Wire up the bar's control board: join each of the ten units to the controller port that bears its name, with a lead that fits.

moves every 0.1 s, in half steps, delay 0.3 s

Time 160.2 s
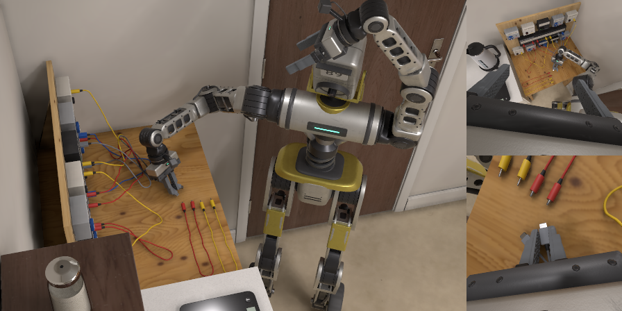C546 R467907599533591476442500419016e497860666 L546730554427567514529512595110e629751560

R486420505491552491500
R481430510489558491500
R479440512489560493500
R477450512488560495500
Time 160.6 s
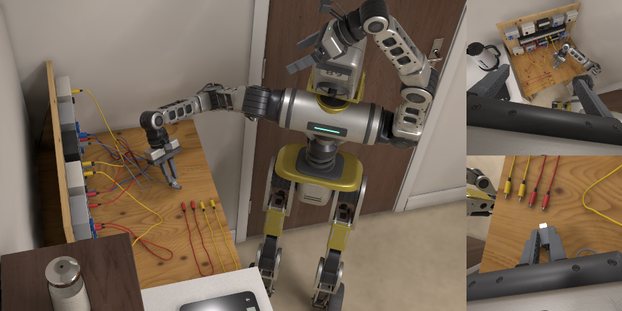C546 R465891600529589464423499436016e499860668 L546730554427567514529512595110e629751560

R475454512488560497500
R473460514488560497500
R470462515488560499500
R466466517488560501500
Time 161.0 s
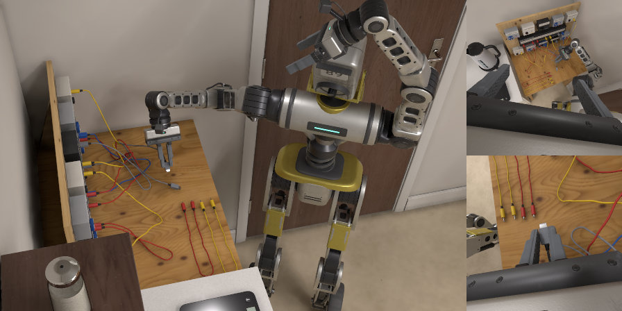C546 R461879602513584447403500475016e506862669 L546730554427567514529512595110e629751560

R462470519488560503500
R456474520490560503500
R452476522490560503500
R446482523491560505500
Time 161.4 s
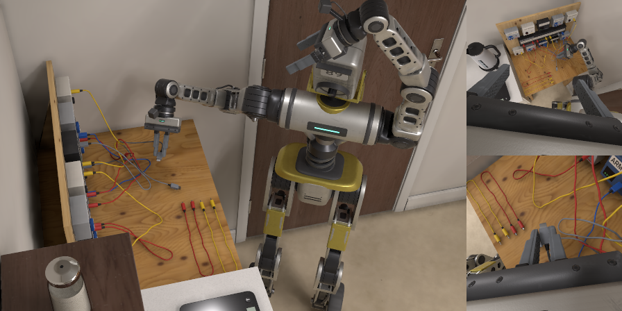C546 R453870606484578439403500525016e515866670 L546730554427567514529512595110e629751560

R440488525491560507500
R434494524493560507500
R430498524495560506500
R420504521497560506500e465516471
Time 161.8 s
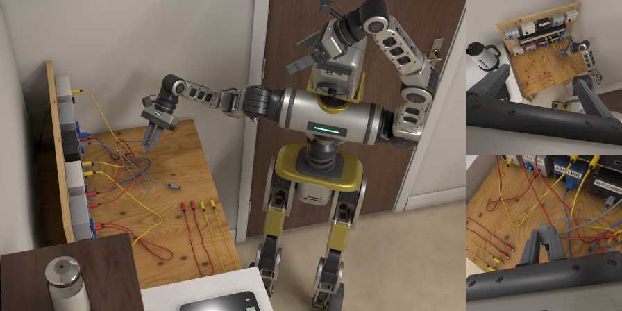C546 R442866611456573447423500564016e517869668 L546730554427567514529512595110e629751560

R410512514498558504500
R404526499500548500500
R401536487502534496500
R409532480502518496500
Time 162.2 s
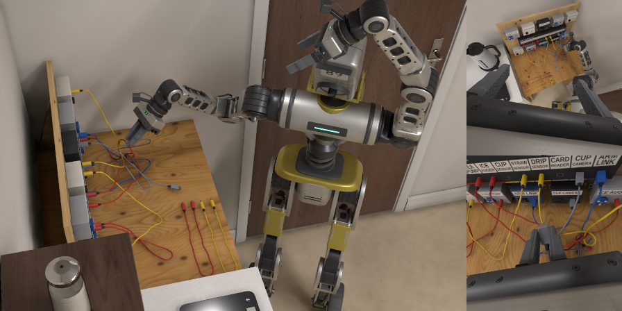C546 R427866615437570466453500588016e513871664 L546730554427567514529512595110e629751560

R425522481
R447514485
R465510491502500500500
R482504494
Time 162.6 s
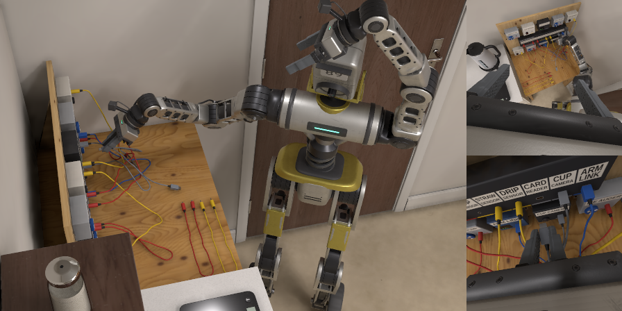C546 R406873612432571481473500596016e496870655 L546730554427567514529512595110e629751560

R494502497
hold
hold
R484500495501500494500
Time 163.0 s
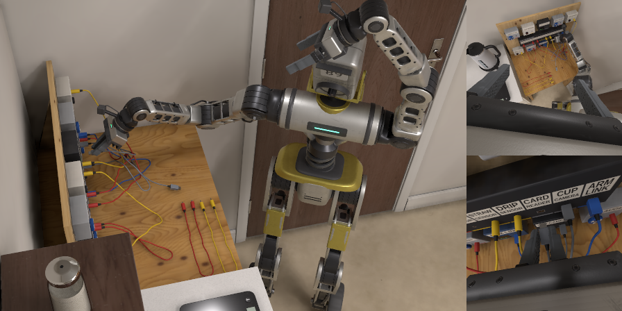C546 R401874611432571482474500596016e493869653 L546730554427567514529512595110e629751560

R469500491501498490500
R471500491
R480500494
R486500497
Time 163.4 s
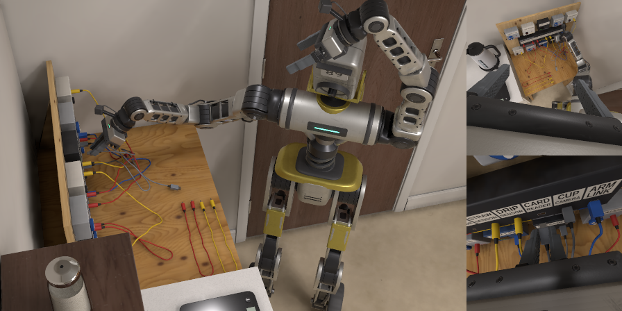C546 R398874610435574482473500596016e489867652 L546730554427567514529512595110e629751560

R488500497
R490500497
hold
hold
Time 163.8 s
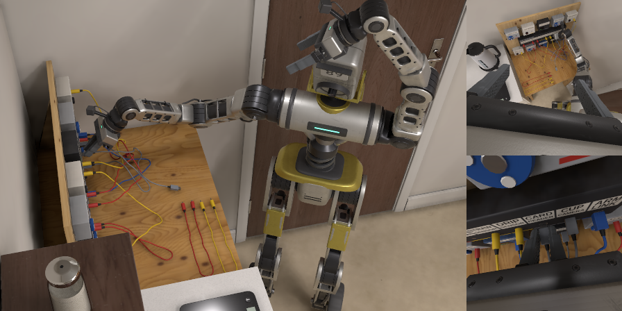C546 R395874609436575482473500596016e486866650 L546730554427566514529512595110e629751560

hold
R492500497
R488500495
R481500492
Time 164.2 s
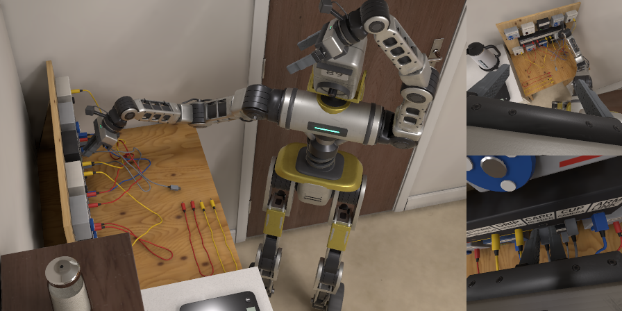C546 R395874609436575482473500596016e486865650 L546730554427566514529512595110e629751560

R475500492
R477500492
R484500495
R494500497
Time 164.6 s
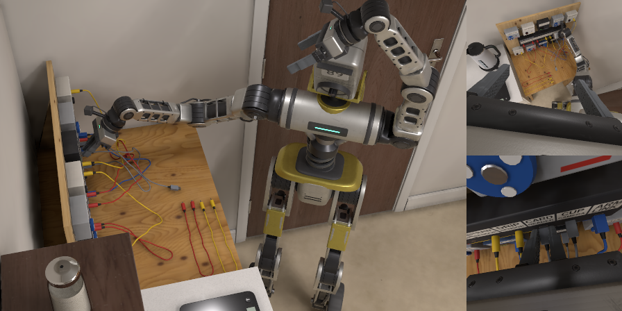C546 R393874609437575482473500596016e485865650 L546730555426566514529512595110e629751560

R502500500
R504500500
hold
R502500500500500500500
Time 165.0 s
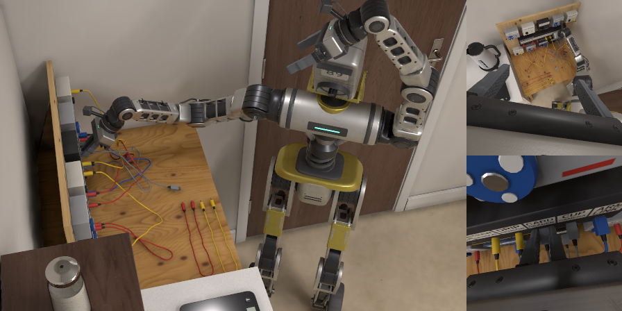C546 R393874609436575482473500596016e485865649 L546730554427567514529512595110e629751560

hold
R502500500500500500512
hold
hold
hold
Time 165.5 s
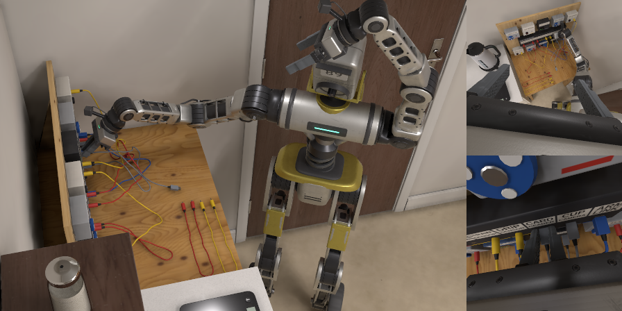C546 R393875609435574482473500596021e486865650 L546730554427567514529512595110e628751560

R504498500
R514488503500496498500
R528476507500492498500
R545462512500488496500
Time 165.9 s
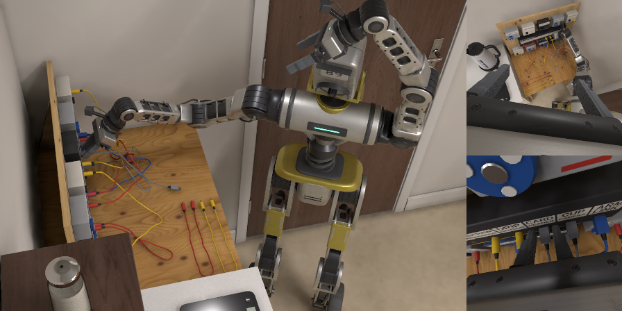C546 R394874609435574482473500596028e486866650 L546730554427567514529512595110e629751560

R563450516502482496500
R581442517503472494500e521490534
R593444519503462492500
R597462513505450490500
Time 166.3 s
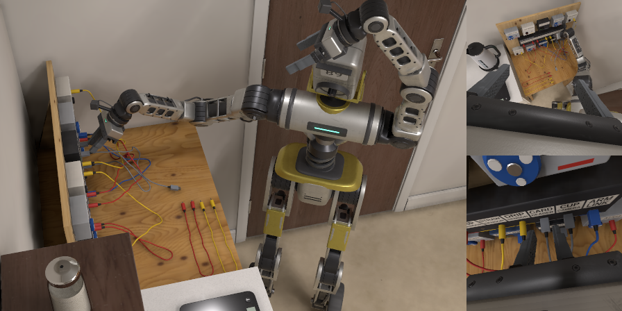C546 R401868611438575478467500594028e487865652 L546730554427567514529512595110e629751560

R598486507507440491500e531488537
R588508500509436491500e534482543
R581522495509434491500e529486535
R573532493509434491500
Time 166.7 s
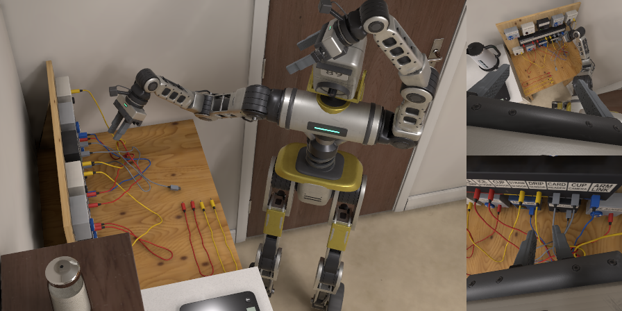C546 R420859614451579463440500580028e493864659 L546730554427567514529512595110e629751560

R567536492509434493500
R561538492511434495500
R557538489508434497500e512478523
R551536489506436499500e506472525
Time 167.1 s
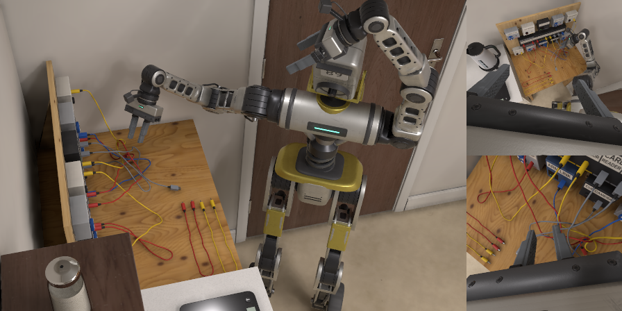C546 R437863613477584451410500543028e499862666 L546730554427567514529512595110e628751560

R547534490506436499500
R543534490506434501500
R537534487504434500500
R533534487502434500500
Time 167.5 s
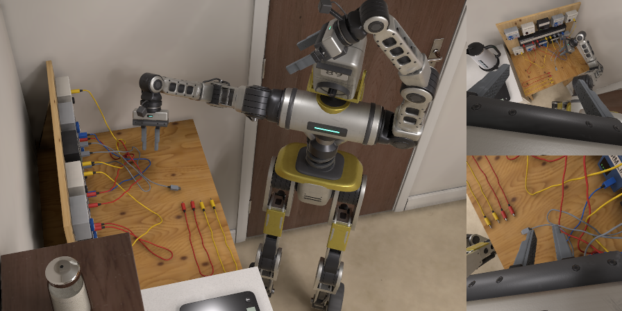C546 R449871611502587451400500496028e502859670 L546730554427567514529512595110e629751560

R529532489502434502500
R527532488502436502500
R527534488502436500500
R525536488500434500500
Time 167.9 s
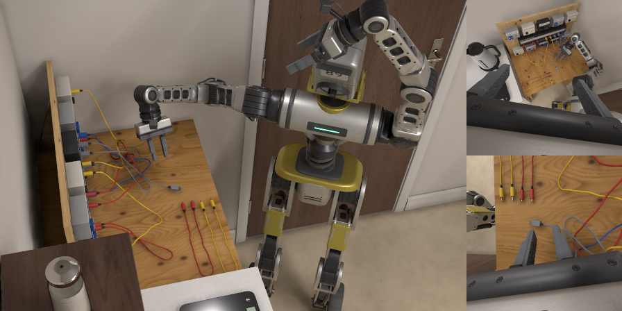C546 R457879608526589462417500444028e497856669 L546730554427567514529512595110e628751560

R521538490500434502500
R519544494500436502500
R516548495500438500500
R510550497500444500500
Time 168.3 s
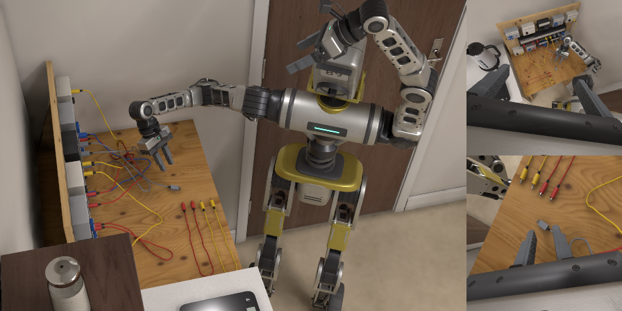C546 R462886606539589476447500415028e493855667 L546730554427567514529512595110e628751560

R506548501500454500500
R502536502498468500500
R500524502498480500500
R500512500500490502500
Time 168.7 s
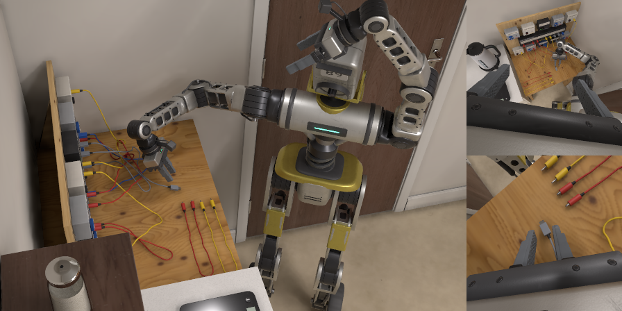C546 R465898605546589497492500400028e486853663 L546730554427567514529512595110e628751560

hold
hold
hold
R506510501
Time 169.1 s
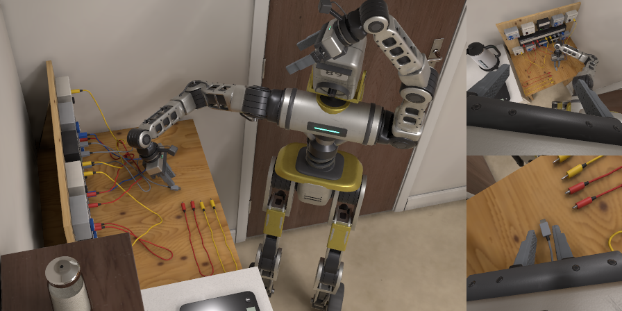C546 R465901605545589501502500400028e485852662 L546730554427567514529512595110e628751560

R510522499
R510530499500502500500
R508532499
R506526501
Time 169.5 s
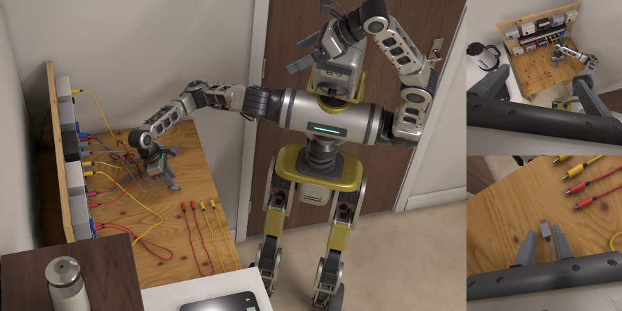C546 R466903605545589501501500400028e485853662 L546730554427567514529512595110e628751560

R502518500
hold
R500502500
R500500500500500502500
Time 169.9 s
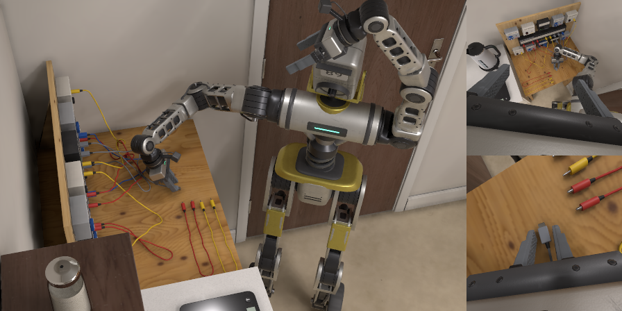C546 R468908605545589500500500400028e486854662 L546730554427567514529512595110e628751560

hold
hold
R500500500500500500472
hold
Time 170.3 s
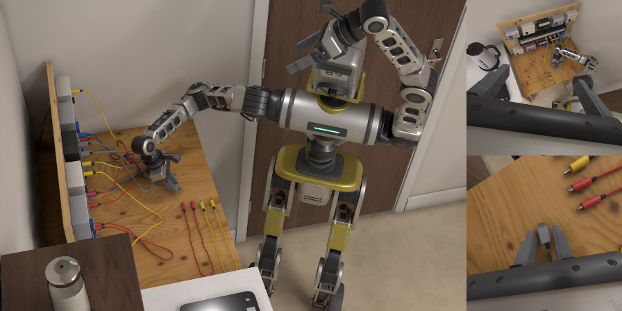C546 R468909605544590500500500400028e487854662 L546730554427567514529512595110e628751560

hold
hold
R500498500
R498484500500506500500
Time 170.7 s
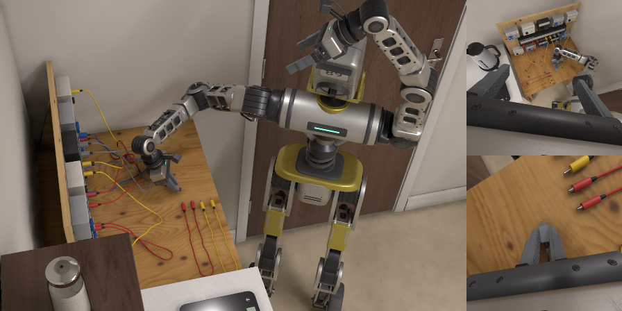C546 R468909605544590500500500400016e487854662 L546730554427567514529512595110e628751560

R494466499500514500500
R490442499500522498500
R488424499500530498500
R482416496500544498500e505490511
R476418494500556498500
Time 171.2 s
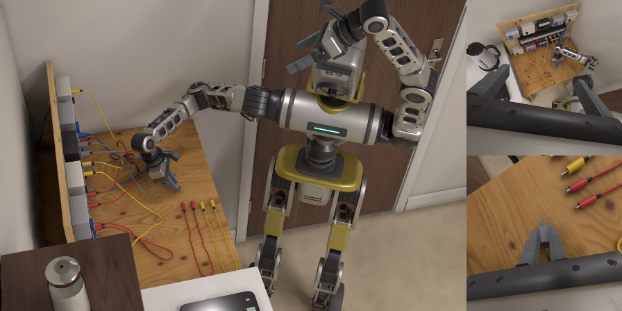C546 R467904605544590497493500400016e487854663 L546730554427567514529512595110e628751560

R472428493500562498500
R470440493500562498500
R470446493500562498500
R470450493498562498500
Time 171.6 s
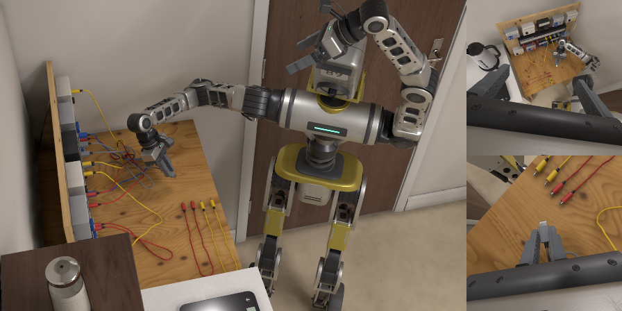C546 R462887604541589482460500408016e489853665 L546730554427567514529512595110e629751560

R470454493498562500500
R468456493498562500500
R468456493498560498500
R468456493496560498500
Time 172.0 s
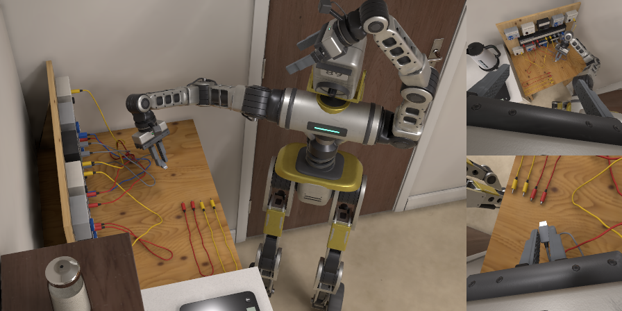C546 R456875603530588464423500436016e491854665 L546730554427567514529512595110e629751560

R467456493494562499500
R467456491492562499500
R467456491490560499500e502500502
R467458491490560501500
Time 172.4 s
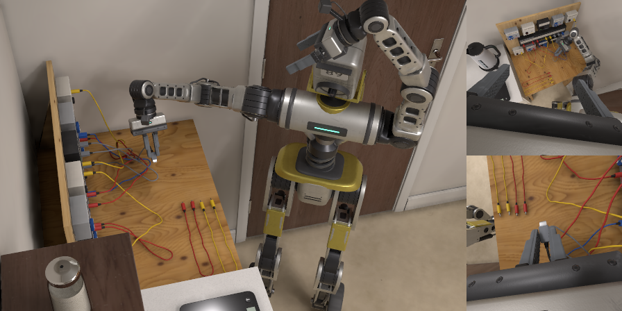C546 R450867601515588454405500470016e491855665 L546730554427567514529512595110e629751560

R467458491490560503500
R467458489488560503500
R467458489486560505500
R465458489487560507500
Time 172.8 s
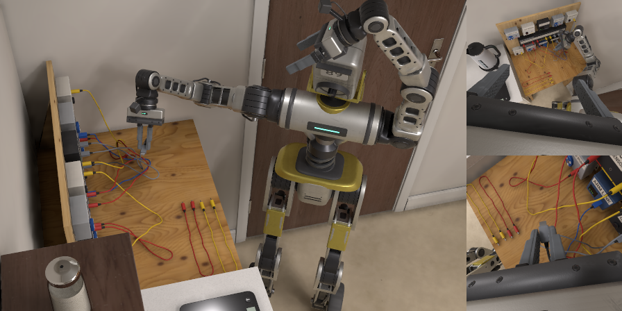C546 R443858600492584447401500515016e491855665 L546730554427567514529512595110e629751560

R465460487489560509500
R465462487489560511500
R463466487491560511500
R457470486493560509500
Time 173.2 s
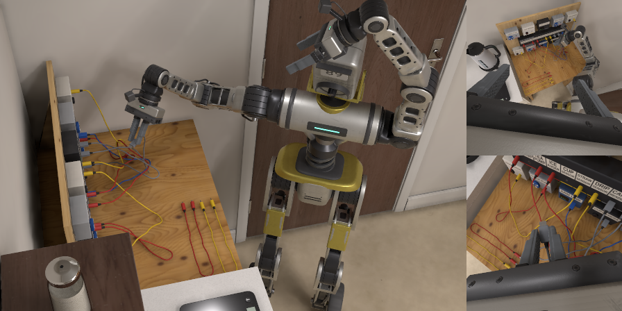C546 R435847597462578450420500561016e488855663 L546730554427567514529512595110e629751560

R439486482495558508500
R424502479498552504500
R422512479498532502500e460460474
R430514479500514500500
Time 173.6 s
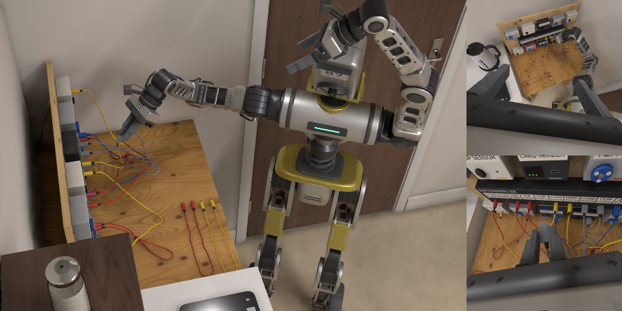C546 R426841594438572468454499589016e480849659 L546730554427567514529512595110e629751560

R449512487
R467508491
R484504497
hold
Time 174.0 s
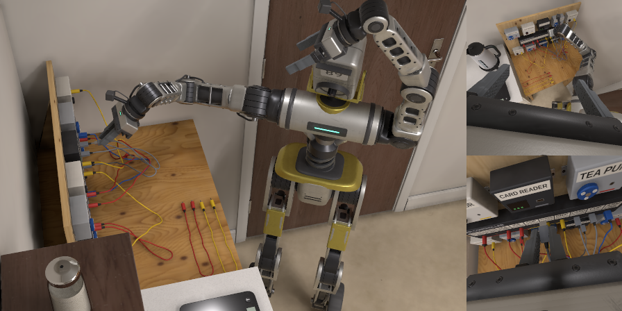C546 R410843590432571482474499596016e473843654 L546730554427567514529512595110e629751560

hold
R500502500
R496502500
R484500497500500496500
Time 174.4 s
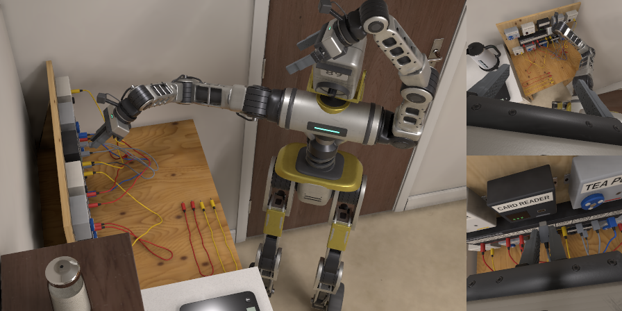C546 R407843589432571481473500596016e473842654 L546730554427567514529512595110e629751560

R472498493501500492500
R474500494
R482500494
R486498495
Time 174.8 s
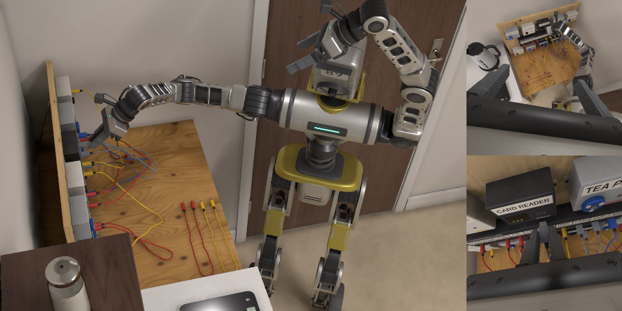C546 R404844588434573482473500596016e471841652 L546730554427567514529512595110e629751560

R486500497
hold
R492500499
hold
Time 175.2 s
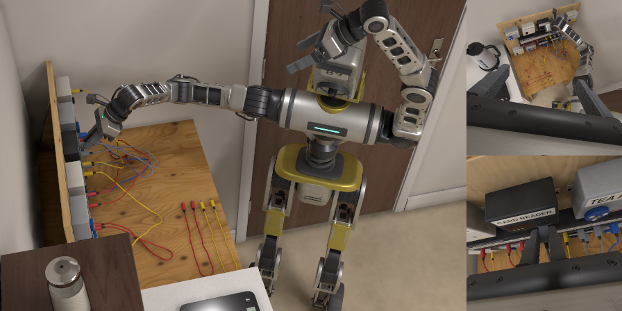C546 R401844587435574482473500596016e470839650 L546730554427566514529512595110e629751560

hold
R492500497
R488500497
R480500494
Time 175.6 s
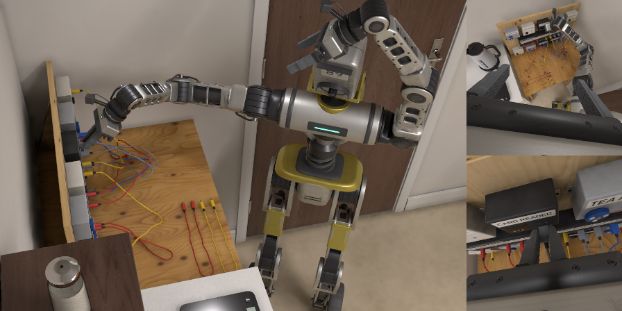C546 R401844587435574482473500596016e470839650 L546730554427566514529512595110e629751560

R472500493
hold
hold
R492502499
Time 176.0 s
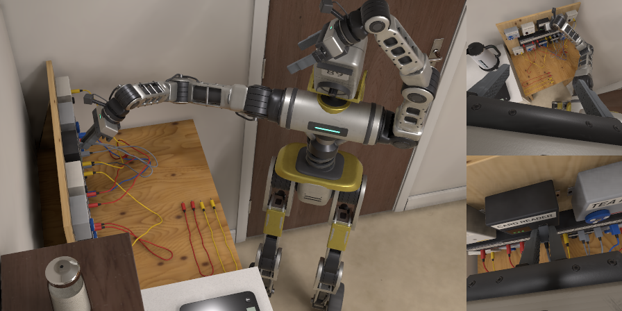C546 R400844587436575482473500596016e469838649 L546730555426566514529512595110e629751560

R500502500
R502500500
hold
hold
